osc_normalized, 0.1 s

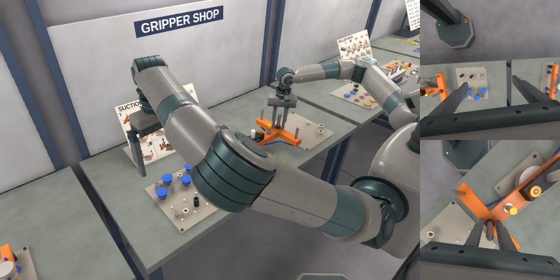R 632 -255 112, 0 0 -100, 81 59 0, 35. L 544 471 376, 0 0 -100, 0 100 0, 128. Base. Camera 9 785 887, 59 -55 -59, -69 -73 -2

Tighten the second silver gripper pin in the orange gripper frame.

[0.001, 0.001, -0.004, 0.001, 0.000, 0.323, 0.45, 0.000, 0.000, 0.000, 0.000, 0.000, 0.000, -1.00, 0.000, 0.000, 0.000]
